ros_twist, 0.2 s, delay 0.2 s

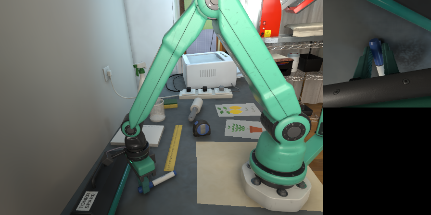R 240 298 18, 0 0 -100, 100 -10 0, 19. Camera -189 483 490, 76 -50 -42, -58 -81 -9

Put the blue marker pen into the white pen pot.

twist: {linear: {x: 0.008, y: -0.008, z: 0.176}, angular: {x: 0.07, y: -0.06, z: -0.04}}
gripper: {position: 0.000}
